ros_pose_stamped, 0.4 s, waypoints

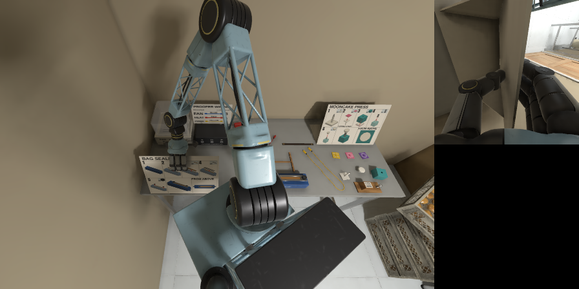R 458 120 224, -42 27 -87, -73 46 50, 0, tips 0 -13 175, 30 7 178, 0 8 177, -30 9 177. Base. Head -32 57. Camera 0 167 1097, 46 -28 -84, -52 -85 0
pose: {position: {x: 0.4583, y: 0.1205, z: 0.2241}, orientation: {x: 0.466, y: -0.846, z: -0.226, w: 0.124}}
gripper: {position: 0.0000}
thumb: {thumb_x: 0.0000, thumb_y: -0.0127, thumb_z: 0.1750}
index: {index_x: 0.0303, index_y: 0.0069, index_z: 0.1777}
middle: {middle_x: 0.0000, middle_y: 0.0080, middle_z: 0.1772}
ring: {ring_x: -0.0303, ring_y: 0.0086, ring_z: 0.1773}
base: {forward: 0.0000, left: 0.0000, turn_left: 0.000}
head: {pan: -0.551, tilt: 1.000}

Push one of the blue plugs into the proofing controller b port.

pose: {position: {x: 0.4591, y: 0.1191, z: 0.2169}, orientation: {x: 0.466, y: -0.847, z: -0.226, w: 0.124}}
thumb: {thumb_x: 0.0000, thumb_y: 0.0064, thumb_z: 0.1660}
index: {index_x: 0.0303, index_y: -0.0058, index_z: 0.1718}
middle: {middle_x: 0.0000, middle_y: -0.0003, middle_z: 0.1731}
ring: {ring_x: -0.0303, ring_y: -0.0006, ring_z: 0.1731}
base: {forward: 0.0002, left: 0.0000, turn_left: -0.001}
